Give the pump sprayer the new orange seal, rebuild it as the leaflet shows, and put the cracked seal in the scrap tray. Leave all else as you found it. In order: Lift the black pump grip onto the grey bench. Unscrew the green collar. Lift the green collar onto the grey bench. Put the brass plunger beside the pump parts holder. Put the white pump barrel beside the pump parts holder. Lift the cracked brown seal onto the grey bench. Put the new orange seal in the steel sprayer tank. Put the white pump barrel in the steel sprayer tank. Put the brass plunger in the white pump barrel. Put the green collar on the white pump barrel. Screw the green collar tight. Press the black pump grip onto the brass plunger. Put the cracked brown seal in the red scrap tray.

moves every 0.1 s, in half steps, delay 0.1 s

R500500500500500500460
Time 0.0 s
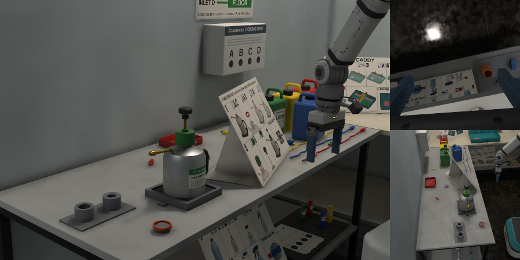C515 R593603571501600500426500433110e617475515

R489490488500500500460
R470474470500500500460
R453456453500500500463
R442444440
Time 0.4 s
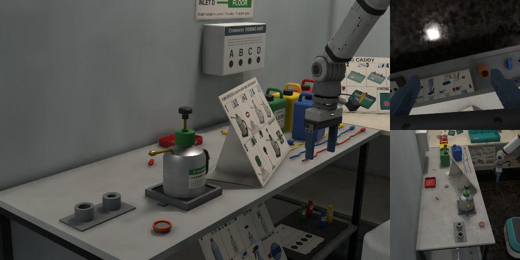C515 R588599567501600500426500433088e616474511

R439440433
R437438432
R436438434
R436438434
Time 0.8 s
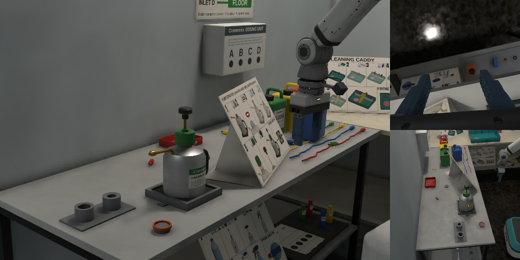C515 R575586553501600500426501433064e616468497

R436438431
R432440429
R432440429
R436438431
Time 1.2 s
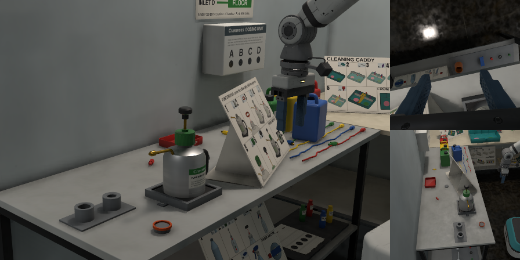C515 R560573538501600500426501433064e618465486

R440438436
R443444441
R454456454
R467470467
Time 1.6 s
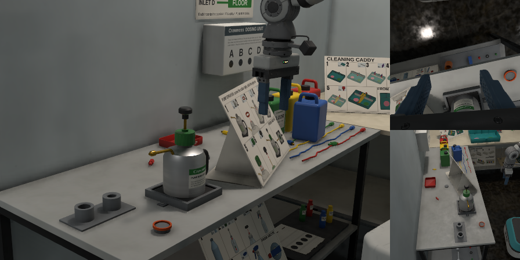C515 R548561525501600500426501433064e620464480

R479484481
R490494493
hold
hold
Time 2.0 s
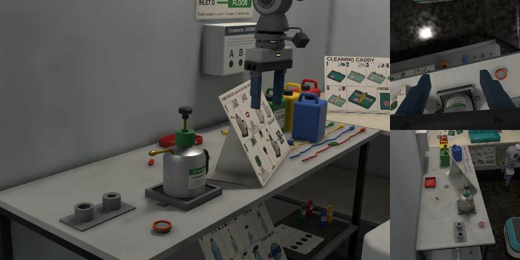C515 R544558522501600500426500433064e619464479

hold
B502500496
B507500486
B514500470
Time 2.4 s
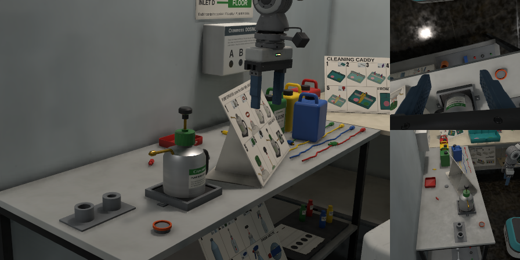C515 R544557522501600500426500433064e619464480

R499502504 B521499452
B527499435
R501500503 B531498421
B534497409
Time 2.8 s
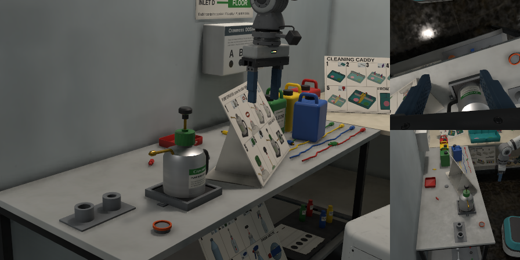C515 R544557540501600500420500440064e615464488

R502500501 B536496399
B538494396
B537493396
R501500503 B534492401
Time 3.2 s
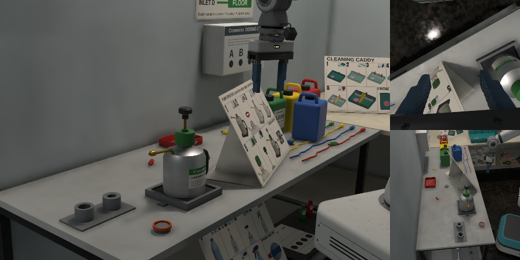C515 R553557572501600499409500458064e612464506

B530490415
B526488437
R501500498 B519487457
B513484480
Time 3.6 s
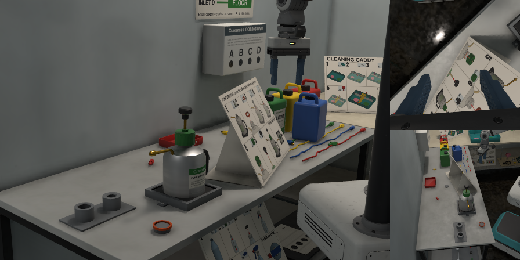C515 R570558599500600499402500481064e612464522

R499500497
R498498496 B504482511
B508482521
B513483536
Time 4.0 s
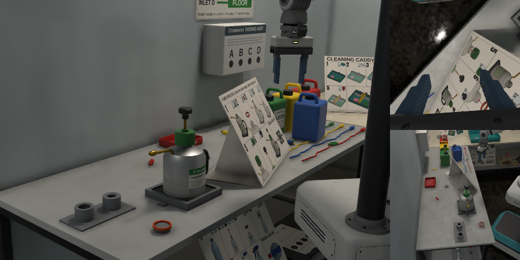C515 R571557602500600499402500483064e612464526

B517483557
R498500499 B521484580
R497500498 B525486599
R496502499500498500500 B528488614
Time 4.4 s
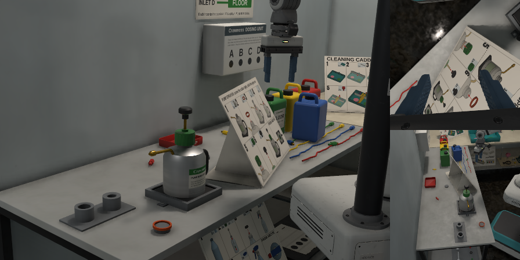C515 R563557606500600499403500476064e609464531

B532490625
B535492633
B536494639
R497502501 B535495642
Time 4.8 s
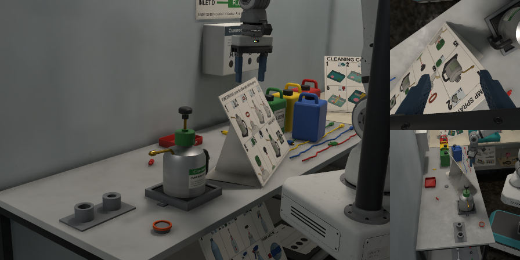C515 R536558602501600499411500454064e598464541

R506496495 B537500637
B538502624
B530496609
B526498601
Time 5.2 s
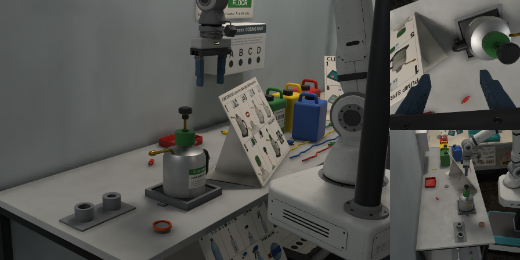C515 R512559592501600499423501436064e588464545

R503496499 B521503582
B513501567
B507502550
B504506525
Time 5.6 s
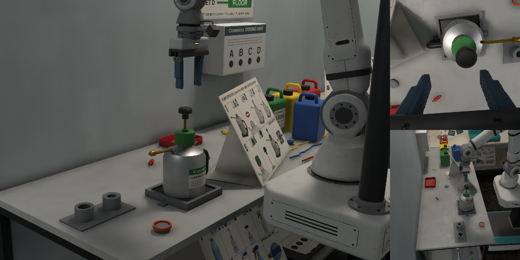C515 R500557581501600500436500424064e580465548

R494506501
R502500504500502500500
R506496502
hold
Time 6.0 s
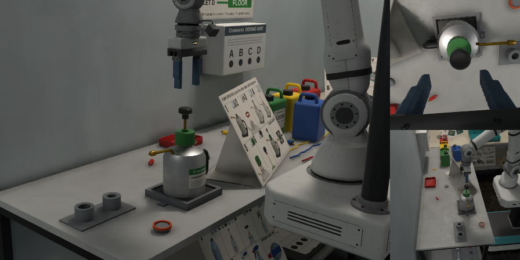C515 R498557579500600500437500423064e579464548

hold
hold
hold
hold
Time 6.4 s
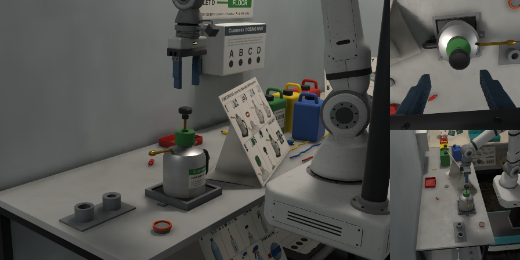C515 R498557579501600500437500423064e579464548

hold
R500524493 B500500500
R500546486
R503550485
R506538487
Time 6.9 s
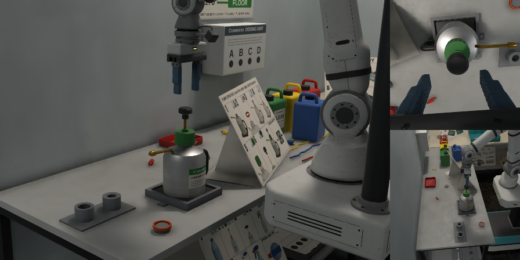C515 R498563577501600500437500422064e577465548

R506522492
hold
hold
hold
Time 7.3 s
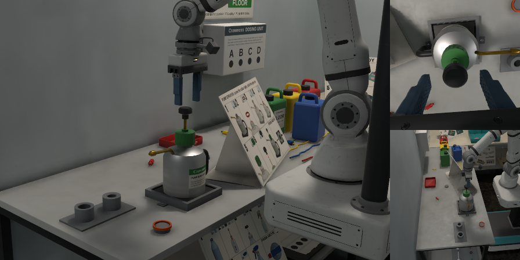C515 R499568575501600500437500423064e576465548

R498504503
R494508505
R494512505
R495514504
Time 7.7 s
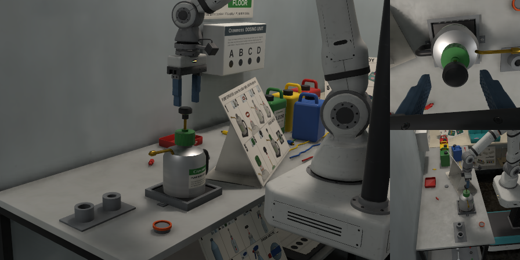C515 R498569576501600500437500422064e575465549

R499524502
R500534500
R500532500
R500524500
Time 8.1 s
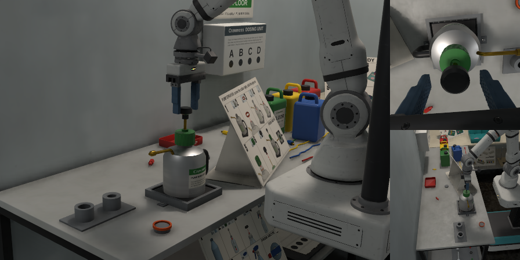C515 R498575577501600500437500423064e572466550

R501512498
hold
R500500500
R500500500500500500460
R500500500500500500460
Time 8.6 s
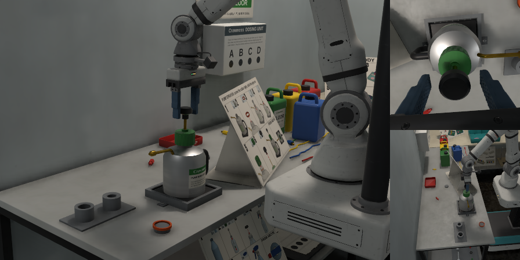C515 R498577576501600500437500422064e570467550

R500498500500500500460
R500498500500500500460
R500500500500500500460
R500500500500500500460
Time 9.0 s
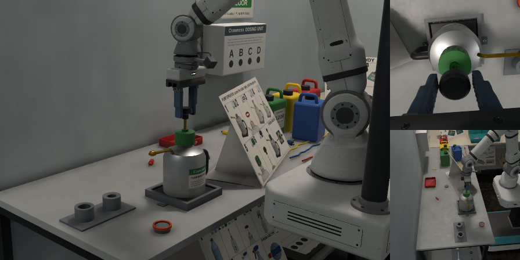C515 R498577576501600500437500422040e570467550

hold
hold
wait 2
R498480499
R498458499
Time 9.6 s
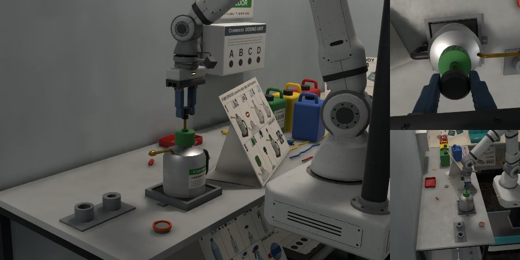C515 R498577576501600500437500422036e570467550

R497446501
R497446501
R497454501
R497464501
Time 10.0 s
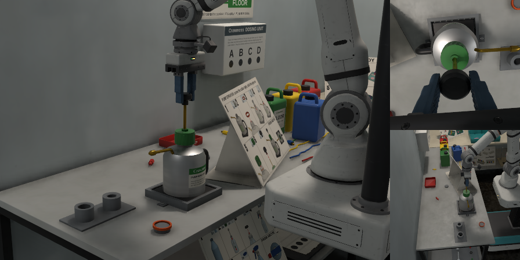C515 R497566576501600500437500422036e574465549

R500480500
hold
hold
hold
R490524515
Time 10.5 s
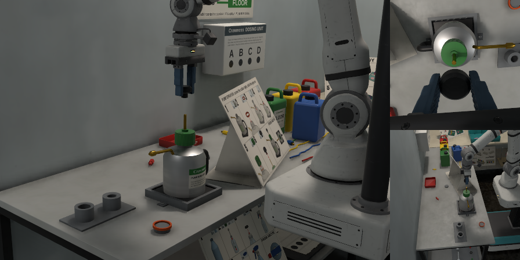C515 R497562576501600500437500422036e576465548

R480548532
R474566552
R476572563
R477574569
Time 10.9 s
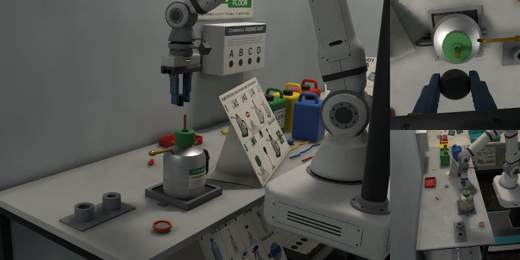C515 R493571583501600499437500422036e568467552

R477572572
R479574573
R483576573
R490576574
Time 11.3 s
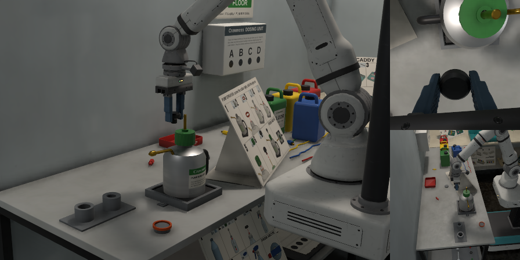C515 R489588598501600499437500423036e555474563

R498574574
R505574574
R509576572
R513578570
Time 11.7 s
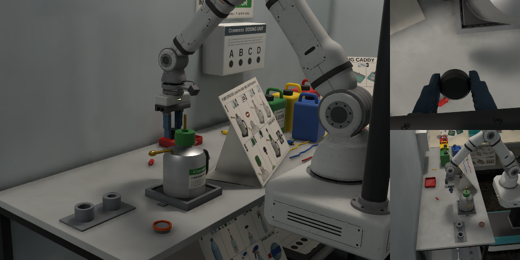C515 R488604614501600499437500422036e545484576

R515578566
R518572554
R523566540
R519556525
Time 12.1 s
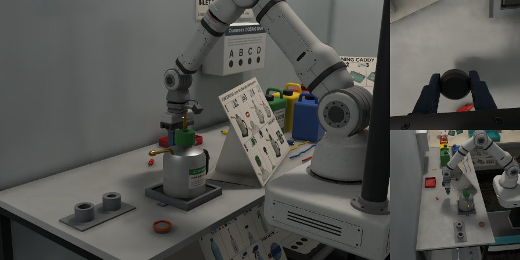C515 R491621628501600499437500422036e540494588

R513548516
R507536507
R503526502
R501512498
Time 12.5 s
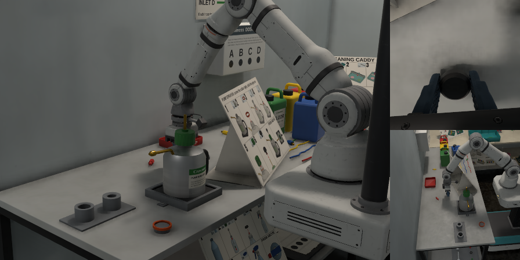C515 R494632632501600500437500422036e537500594

R501504498
hold
hold
R500498500500500500521
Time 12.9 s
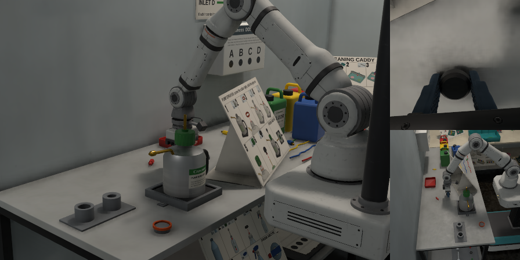C515 R495634632501600500437500422036e537501594

hold
hold
R500500500
hold
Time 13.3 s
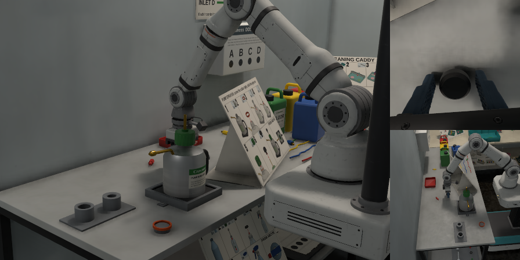C515 R495634632501600500437500422057e537501594

hold
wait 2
R502470501500504500500
R502438501500514500500
R502412497500534500500
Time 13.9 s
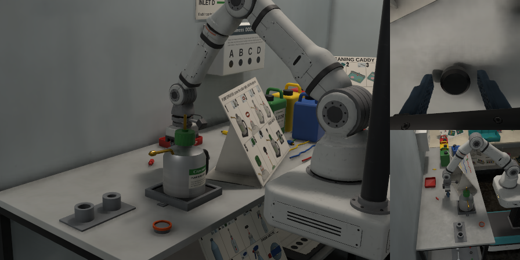C515 R495629632501600500435500424057e538500593

R500402490500554500515
R501398474500570500500
R504402459498578499500
R510408446498582499500
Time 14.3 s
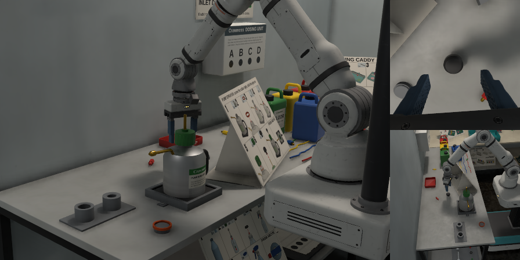C515 R495608628500600500409500459071e546488585

R513412439500582500500
R513416431500582500500
R510422426498582499500
R508428418498582499500
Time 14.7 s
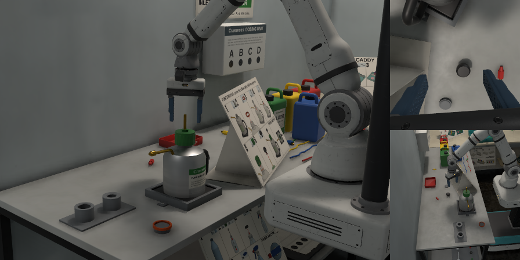C515 R497589615500600500402500519072e556476572

R508432411500582500500
R506442407500582500500
R503454405497582501500
R500470405497582501500
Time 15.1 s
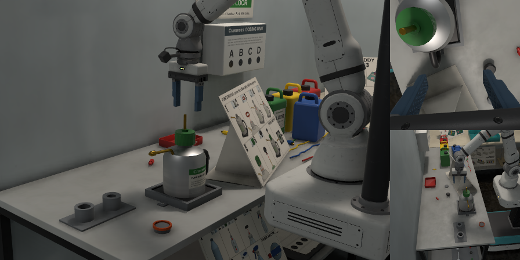C515 R498576596500600500431500572072e566469558

R499488410500582500500
R497528430500582500500
R495564455497578501500
R496584478497564501500
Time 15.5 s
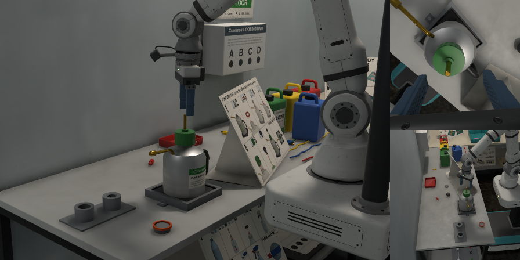C515 R498577579499600500485500599072e571466551

R500586493500546500500
R501568498500524500500
R500544500500508500500
R503520499
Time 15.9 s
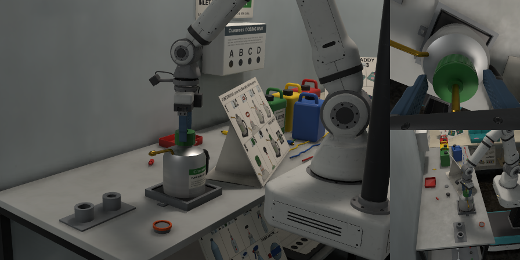C515 R498594577500600500514500599072e561470554

hold
R500500500
hold
hold
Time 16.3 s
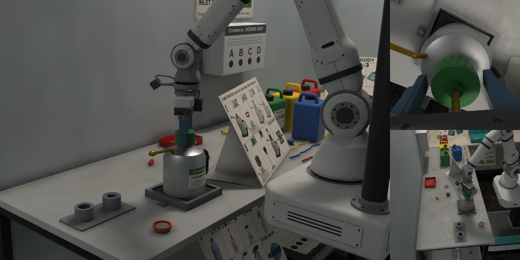C515 R498595577500600500514500599072e559470554

R499496502
R498494503500500500460
R499496502500500500460
R500498500500500500460
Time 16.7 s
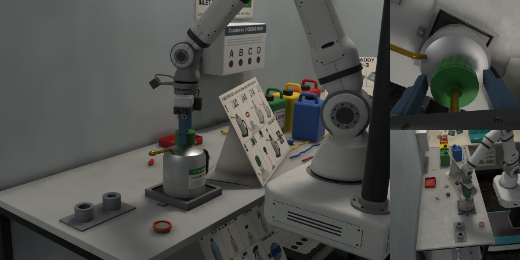C515 R498594577500600500514500599071e560470554

R500500500500500500460
R500500500500500500460
R500500500500500500490
R500500500500500500490
R500500500500500500490
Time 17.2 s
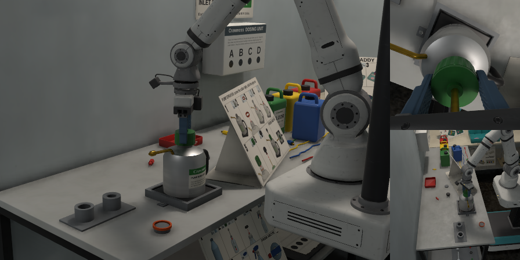C515 R498594577500600500514500599055e560470554

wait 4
R499498502500454500500
R499498502500408500500
R499496502500390500500
R499496502500388500500
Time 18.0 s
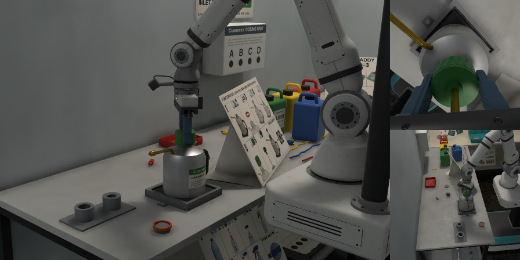C515 R498594577500600500471500596055e560470554

R499496502500388500500
R499496502500390500500
R499496502500390500500
R500494500500388500500
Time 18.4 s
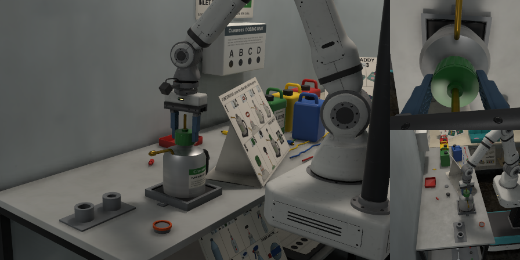C515 R497594577500600500410500543055e560470554

R498494499500388500500
R498494499500388500500
R500494500500388500500
R500494500500388500500
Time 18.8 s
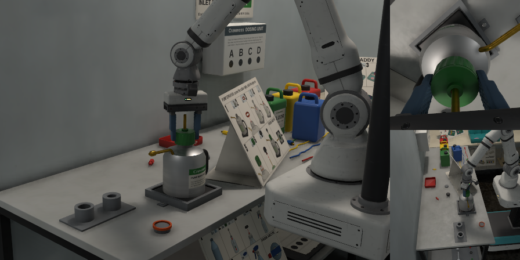C515 R497594577500600500408500461055e560470554

R501492498500390500500
R500492500500390500500
R502492501500388500500
R502492501500388500500
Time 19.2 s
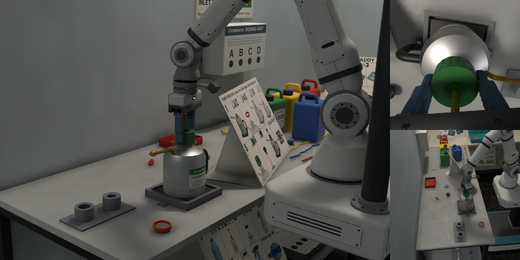C515 R497594577500600500467500406055e560470554

R500492500500388500500
R500494500501388498500
R500494500501388498500
R502494501500390500500
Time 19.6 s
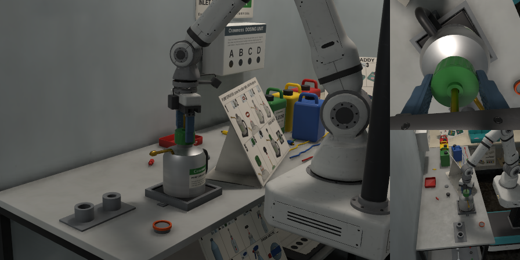C515 R498594577501600500549500413055e560470554

R502494501502390501500
R502494501502388501500
R501494503502388501500
R501492503500388500500
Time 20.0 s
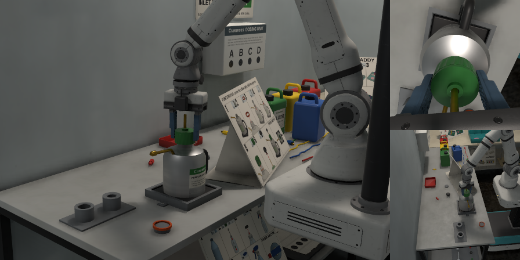C515 R498594577500600500597500477055e560470554

R499492502502388501500
R500492500502388501500
R500492500502388501500
R502492501502396501515
